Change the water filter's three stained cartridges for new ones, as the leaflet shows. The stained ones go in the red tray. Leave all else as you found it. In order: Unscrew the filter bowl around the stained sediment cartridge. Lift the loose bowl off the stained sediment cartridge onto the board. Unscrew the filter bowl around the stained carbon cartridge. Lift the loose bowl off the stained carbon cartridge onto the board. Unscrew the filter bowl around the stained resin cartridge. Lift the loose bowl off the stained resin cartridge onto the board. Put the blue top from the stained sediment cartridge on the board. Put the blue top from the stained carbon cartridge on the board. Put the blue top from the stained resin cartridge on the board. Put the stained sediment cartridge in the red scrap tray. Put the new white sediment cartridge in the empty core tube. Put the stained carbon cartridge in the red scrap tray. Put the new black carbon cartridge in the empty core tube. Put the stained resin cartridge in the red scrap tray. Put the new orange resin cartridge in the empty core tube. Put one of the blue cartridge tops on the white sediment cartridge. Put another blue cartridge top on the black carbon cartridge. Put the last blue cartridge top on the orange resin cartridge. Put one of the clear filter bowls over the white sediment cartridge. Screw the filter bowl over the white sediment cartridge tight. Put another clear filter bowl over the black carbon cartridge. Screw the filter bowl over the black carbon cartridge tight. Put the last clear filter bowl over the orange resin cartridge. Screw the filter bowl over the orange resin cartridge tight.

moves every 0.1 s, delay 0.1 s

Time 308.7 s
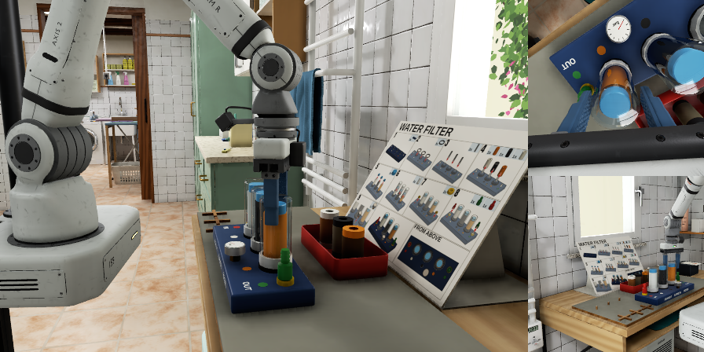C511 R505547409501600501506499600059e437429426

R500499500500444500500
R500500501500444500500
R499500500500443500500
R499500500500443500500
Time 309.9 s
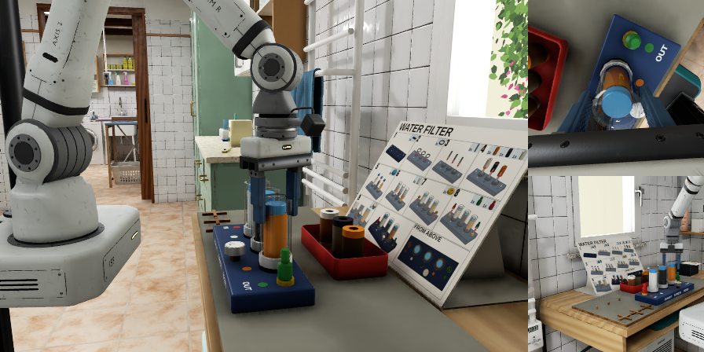C511 R505547407498600500431499428059e437429426

R500500500500498500500
R500500500500500500483
hold
hold
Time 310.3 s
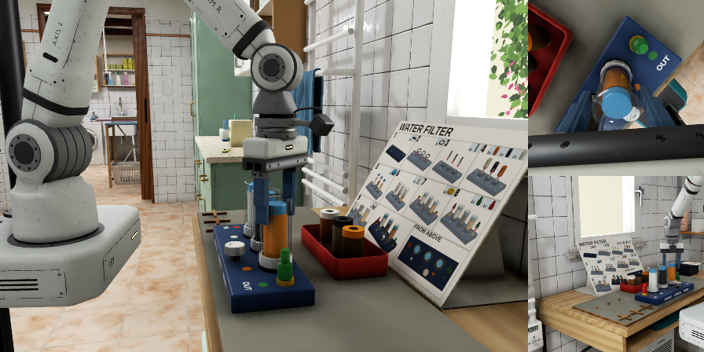C511 R506547407498600500434499424059e437429426

hold
hold
hold
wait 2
R500499501500522499500
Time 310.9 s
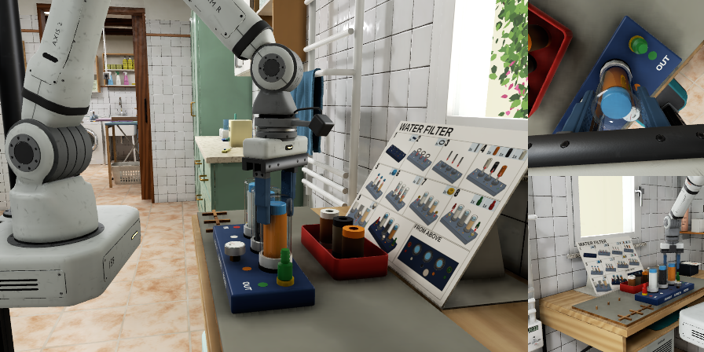C511 R505547407498600500434499425052e437429426

R500499501500545499500
R500499501500554500500
R500499501500555500500
R500499500500555500500
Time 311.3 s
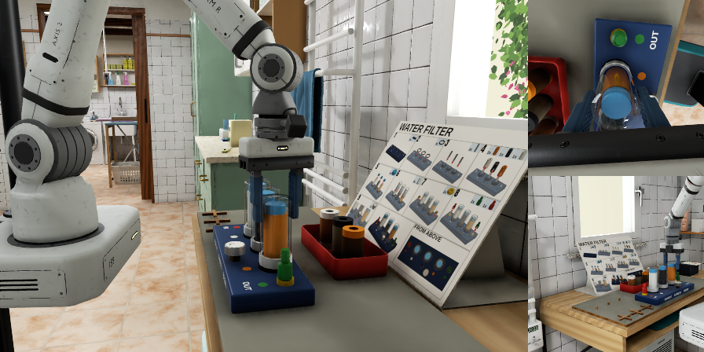C511 R505547407499600501403499476052e437429426

R500499500500555500500
R500498500499555500500
R500498500499554500500
R500498500499554500500
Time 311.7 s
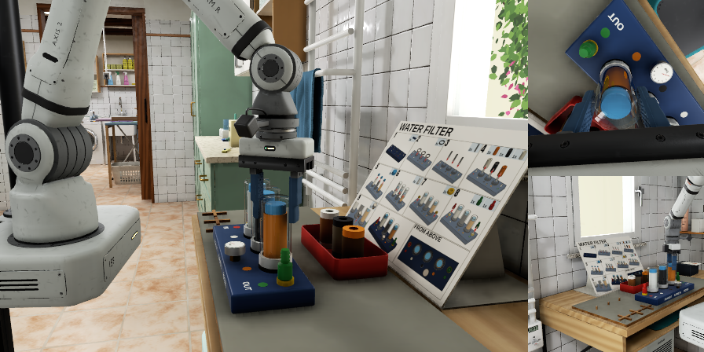C511 R504547408500600502421499562052e437429426

R500498500500554500500
R500498500500555500500
R500498501500555500500
R500498501500554500500
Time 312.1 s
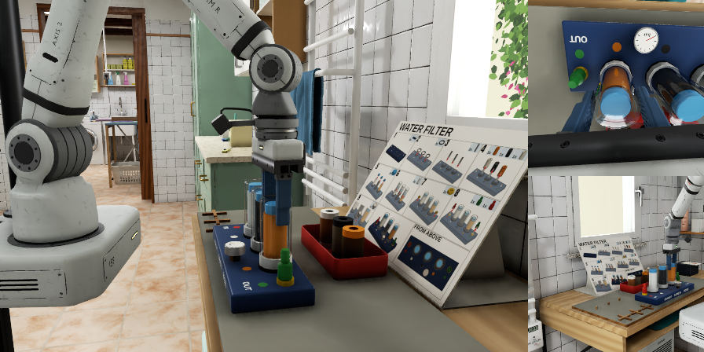C511 R505547409501600501480499598052e437429426

R500498501500554501500
R500499501500555501500
R500499500500555501500
R500499500500554500500
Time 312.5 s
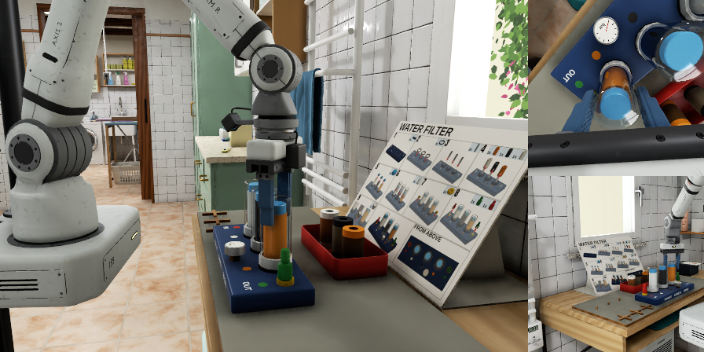C511 R505547409501600500557499582052e437429426

R500499500500554501500
R500499500500555501500
R500499500500553501500
R500499500500546501500
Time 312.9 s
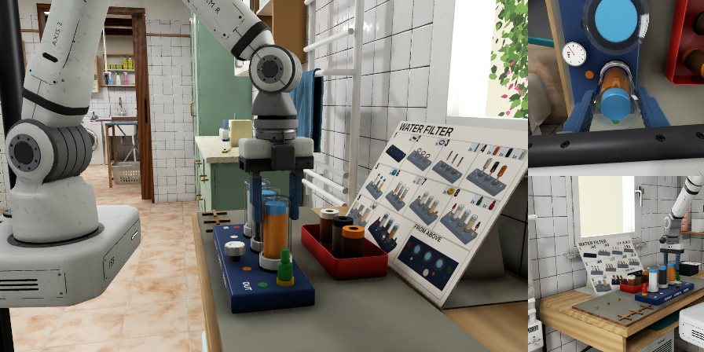C511 R506547409501600499599499516052e437429426

R500499501500538501500
R500499500500535501500
R500499500500533501500
R500499499500522500500
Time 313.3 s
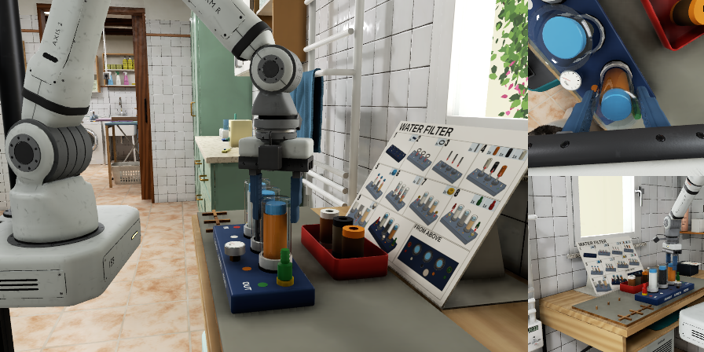C511 R507547408500600499593500463052e437429426

R500500500500510500500
hold
hold
R500499500500512500500
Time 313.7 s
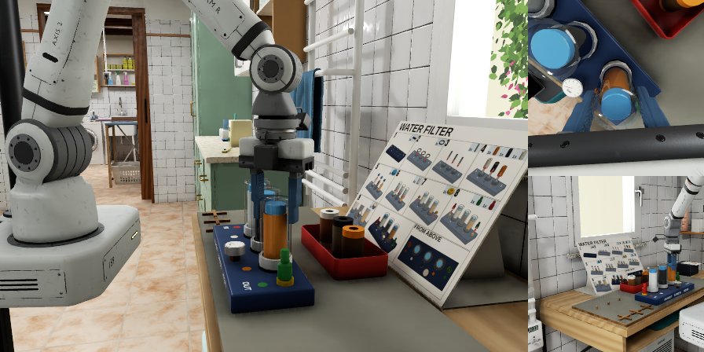C511 R507547408500600499587499451051e437429426

R500499500500523500500
R500499500500529500500
R500499500500530500500
R500499500500529500500
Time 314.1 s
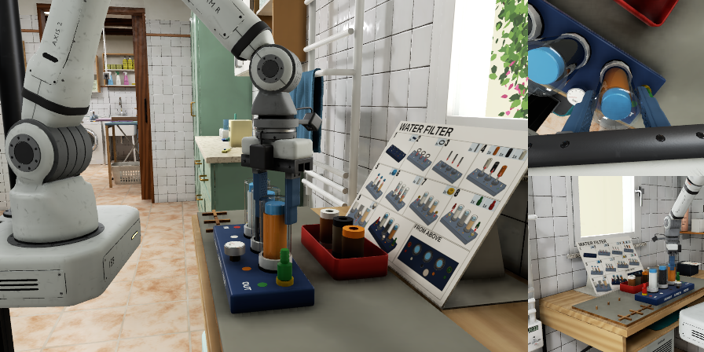C511 R507547408500600499569499427052e437429426

R499499500500527500500
R500499500500519500500
hold
hold
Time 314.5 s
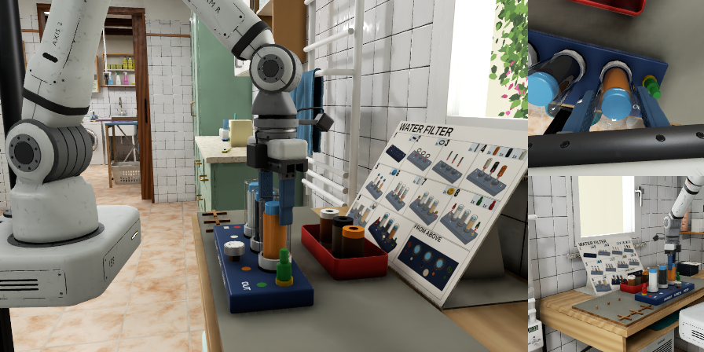C511 R507547407499600499545499411051e437429426

R499500500500502500514
R499500500500502500512
hold
hold
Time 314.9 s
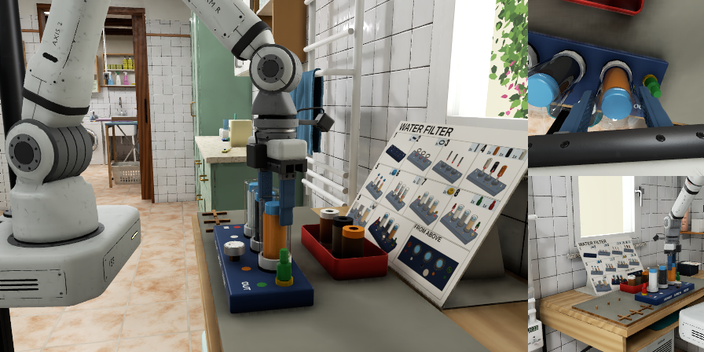C511 R506547407499600499544499410063e437429426

R500498500500499500500
R500488500500493500500
R500475500500488500500
R497465501500485500500
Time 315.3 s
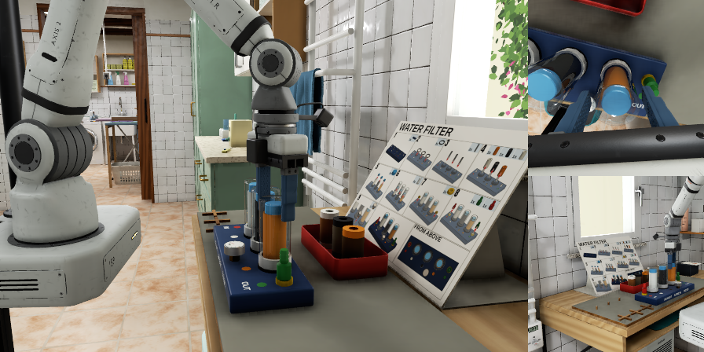C511 R506542408499600499552499414063e434428427

R494459502500484500540
R484455505500484500540
R475454507500484500540
R469458509500484501540
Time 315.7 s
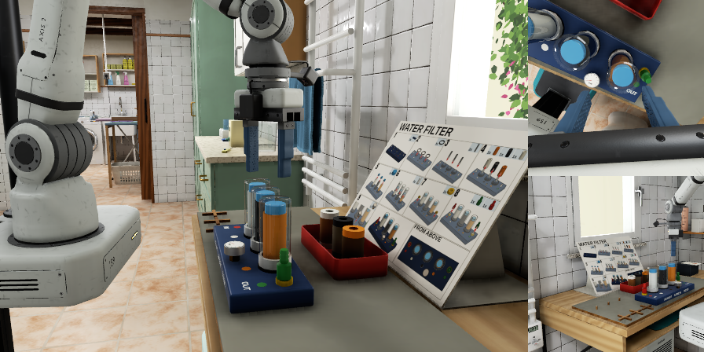C511 R502526409500600498568499427069e424425430

R470466509500484501537
R478483508501484501500
R486497506501485501500
R494503503500490500500
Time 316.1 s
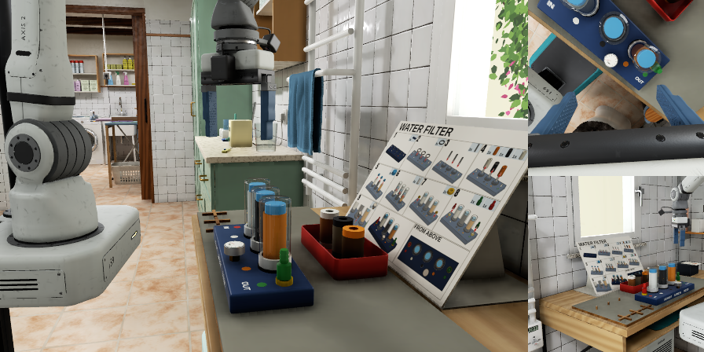C511 R490515413500600499585500447109e406423434

hold
hold
hold
hold
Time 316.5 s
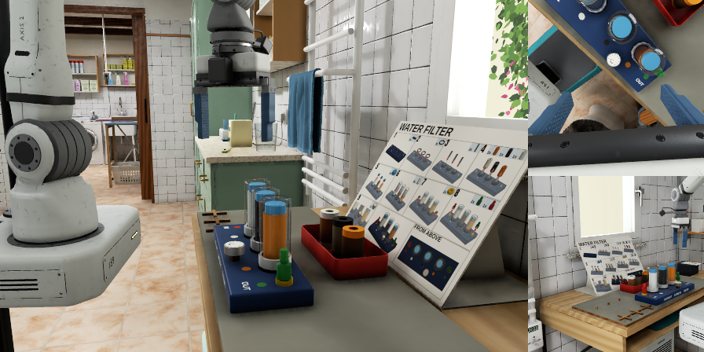C511 R490515414500600499587499450110e405423434

hold
hold
hold
hold
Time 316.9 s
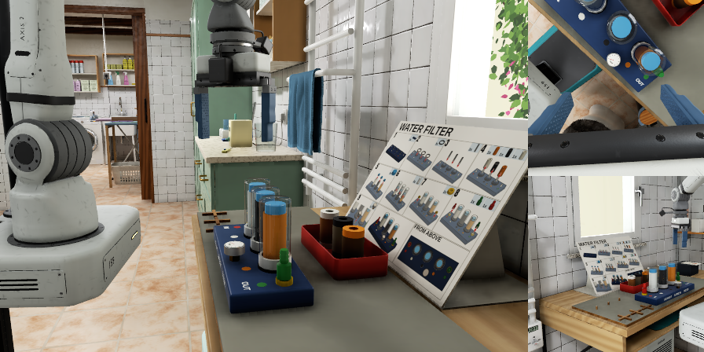C511 R490515414500600499587499450110e405423434

hold
hold
hold
hold
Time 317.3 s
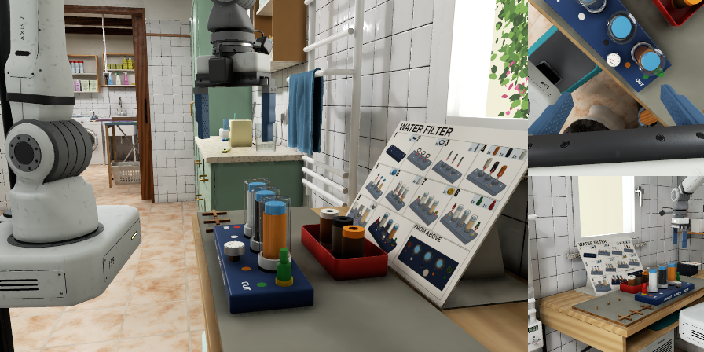C511 R490515414500600499587499450110e405423434

done
